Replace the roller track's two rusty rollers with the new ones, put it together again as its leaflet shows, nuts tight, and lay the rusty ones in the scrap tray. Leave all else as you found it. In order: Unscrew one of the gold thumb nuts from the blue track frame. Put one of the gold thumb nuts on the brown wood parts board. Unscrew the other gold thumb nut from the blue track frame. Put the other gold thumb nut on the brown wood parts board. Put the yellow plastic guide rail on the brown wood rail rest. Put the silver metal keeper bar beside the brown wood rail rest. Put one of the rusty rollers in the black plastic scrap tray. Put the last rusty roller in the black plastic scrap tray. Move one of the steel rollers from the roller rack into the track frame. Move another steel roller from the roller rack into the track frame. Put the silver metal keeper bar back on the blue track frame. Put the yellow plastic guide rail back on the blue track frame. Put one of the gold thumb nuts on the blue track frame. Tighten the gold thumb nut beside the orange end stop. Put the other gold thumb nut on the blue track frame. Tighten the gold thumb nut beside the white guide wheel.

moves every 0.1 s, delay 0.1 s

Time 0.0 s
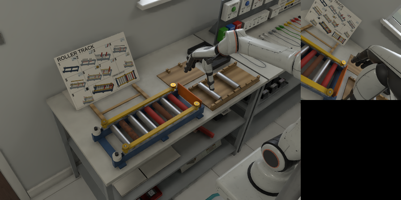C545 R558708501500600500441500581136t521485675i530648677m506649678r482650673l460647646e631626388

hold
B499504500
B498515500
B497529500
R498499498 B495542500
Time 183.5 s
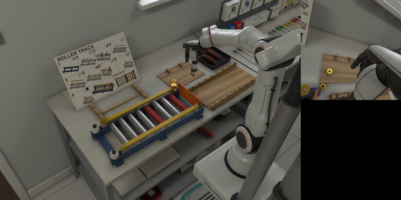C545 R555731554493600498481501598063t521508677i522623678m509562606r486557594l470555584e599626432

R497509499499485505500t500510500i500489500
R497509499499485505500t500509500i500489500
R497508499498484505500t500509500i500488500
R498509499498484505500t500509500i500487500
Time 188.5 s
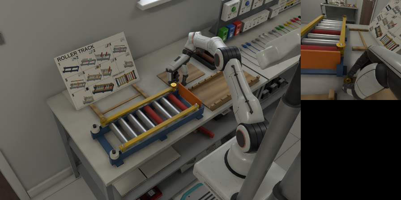C545 R542769551511588454404497471008t523545677i522586678m509562599r486558588l470557579e586680500

R500489498
R500485499m500500499r500500499
R500483500i500498500
R500488500t500502499i500497499m500500498r499501498l500500499
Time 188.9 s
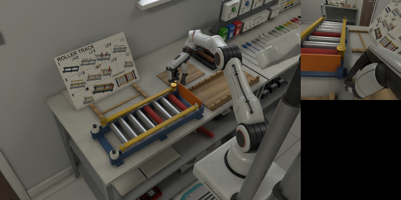C545 R542765551511588454404497471000t522554675i523580677m509562599r486558588l470557579e586678499

Rt500498502i500502502m499500507r500499506l500499506
R500500499500500500500t500500501i500501500m499500506r500499506l501499505
Rt499497502i499504502m499500507r500499506l501499505
Rt500499500i500501500m500500502
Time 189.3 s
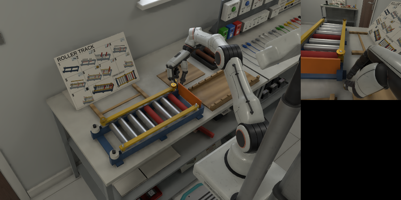C545 R542762551511588454404497471000t522553676i523580678m509562603r486557592l470556583e586677498

Rt500496500i499504501
Rt500491500i499508500
Rt500487500i498512500
Ri499511500
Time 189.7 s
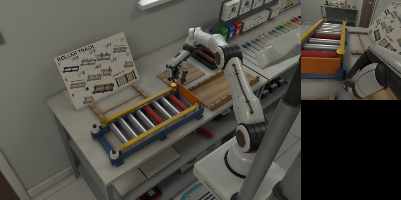C545 R542762551511588454404497471003t521549676i522584678m509562605r486557594l470555585e586677498

hold
hold
hold
hold
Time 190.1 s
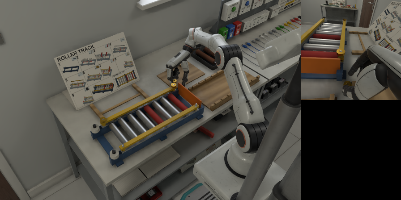C545 R542762551511588454404497471018t521539676i522594678m509562605r486557594l470555585e586677498

R500502498500497500500
R500505498500495500500
R500507498
R500506498
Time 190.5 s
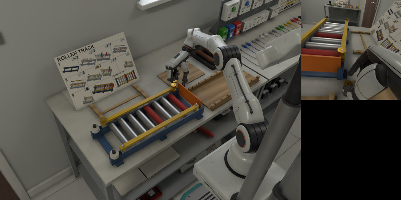C545 R542764551513588455406497467018t521539676i522594678m509562605r486557594l470555585e585678499

hold
hold
hold
R500503499501500500500t500498500i499502500
R500507500
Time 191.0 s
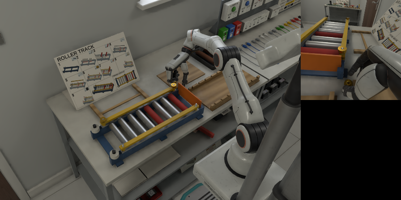C545 R542765550513588454406497467018t521539676i522594678m509562605r486557594l470555585e585679499

R500508500i500502500
R501507500i500501500
R501506499
R501504499
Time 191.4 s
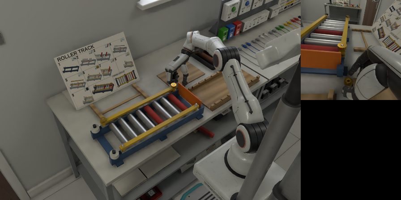C545 R542769551513588455406497467020t521537676i522596678m509562605r486557594l470555585e585681500

R501504498
R501505498
hold
Rt498498501
hold
Rt497498501
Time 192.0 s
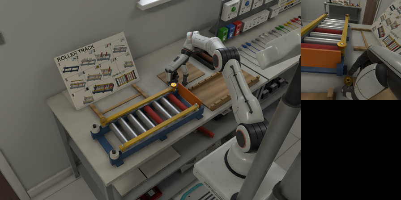C545 R542769551514589456406498467020t523538676i522596678m509562605r486557594l470555585e585681500

R501504497t497497501
R501500497501500500500t496497501
R500496497503500500500
R501494496509500503500
R503493495516501506500t499499500
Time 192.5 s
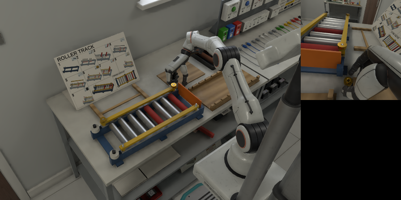C545 R541769551514589458406499467021t520536677i522596678m509562605r486557594l470555585e585678499

R504494493521501508500t501501499
R503496493522500508500t502501499
R502499494518500507500
R501501496514500505500
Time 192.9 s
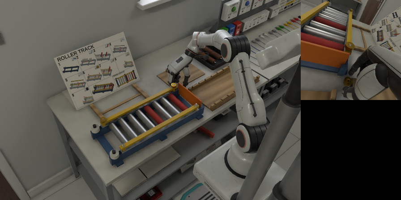C545 R542768550505598483406499467021t520536677i522596678m509562605r486557594l470555585e589658487

R501502498509500503500
R501502498505500502500
R501502499
hold
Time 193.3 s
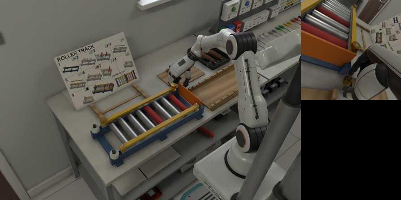C545 R542769550500600498406499467021t521536676i522596678m509562605r486557594l470555585e590651480

R500501499
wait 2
R500500499t500504500i500496500
hold
Rt500504500i500495500
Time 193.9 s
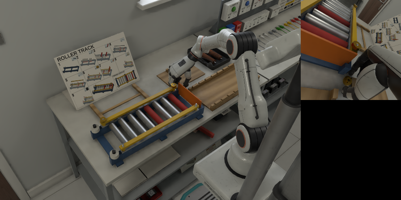C545 R542769550500600498406499467020t521537676i522595678m509562605r486557594l470555585e590651481

R501500499t500504500i500495500
Rt500504500i500495500
Rt500504500i500494500
Rt499504500i500494500
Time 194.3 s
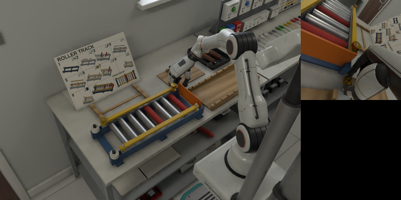C545 R542769550499600498406499467012t522542676i522590678m509562605r486557594l470555585e590651481

Rt499500500i500497499
R501500500t501503499i501495498m500500498r500500498l500500498
R501499500t501504499i501494498m500500495r500500496l501500496
R501496499t501506499r500500496
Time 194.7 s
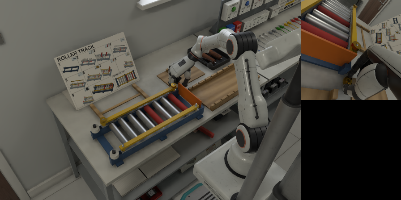C545 R542769550499600498406499467011t521543677i522588678m509562605r486557593l470555584e590651481

R501493499m500500495r500500496l501501496
R501491499m500500496r500500496l500501496
R500492499t500505499m500500496r500501496
R500494499m500500496r500501497l500501497
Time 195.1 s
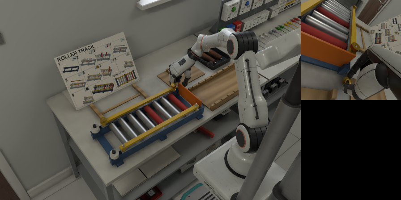C545 R542767550500600498406499467006t522546676i523585678m509562599r486557588l470556579e591650480

Ri500498500r500502498l500501498
Ri500498500r499502498
Rt499501501i499500501m500500510r500499509l501498508
Ri500499501
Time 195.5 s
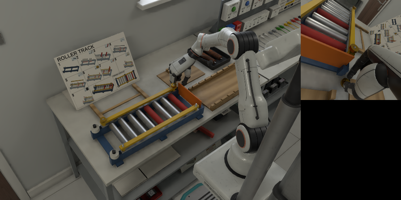C545 R542765550500600498406499467001t522550676i523581677m509562595r486559584l469557576e591650479

Rt500502501i500498501r500499508
Rt500504500i500496500l500500502
Rt500505500i500495500
Rt500505500i501495500
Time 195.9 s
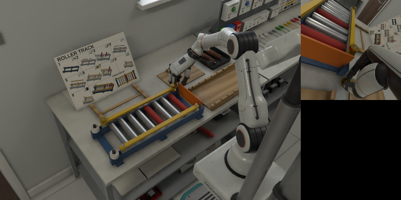C545 R542766550500600498406499467000t521552677i523579678m509562605r486557594l470555584e591650479

R500488499t500495500i499507500
R500465499t500491500i499511500
R500446500t500497500i499505500
R501443499t500495500i499505500
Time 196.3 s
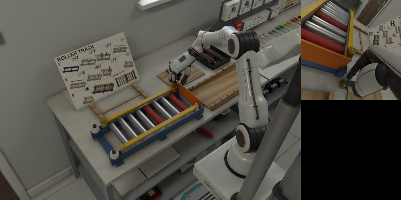C545 R542759550499600498406499467001t521550677i523582678m509562605r486557594l470555585e591647477

R502454499t500492500i499508500
R501476499t500487500i499513500
hold
hold
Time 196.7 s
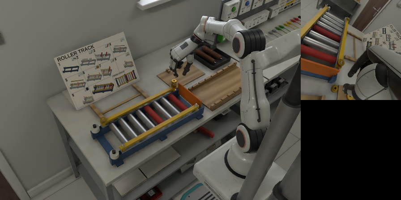C545 R542741550499600499406499467014t521541677i522591678m509562605r486557594l470555585e593642471

hold
hold
R501499499t500499500i500502500
Rt500489502i499514502
Rt500471503i499532502
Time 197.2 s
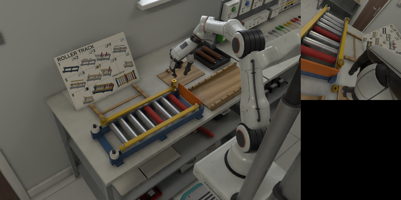C545 R542741550500600498406499467023t521536677i522598679m509562605r486557594l470555585e593643471

Rt500457500i500543499
Rt500460496i501534496
Ri501519495
hold
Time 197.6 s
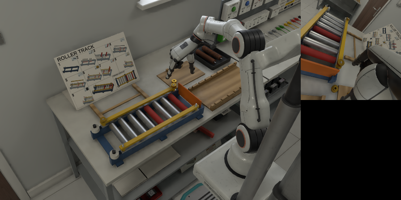C545 R542741550500600498406499467091t521490677i521642678m509562605r486557594l470555585e593643471

hold
Ri500506498
hold
hold
Rt500506501i500499500
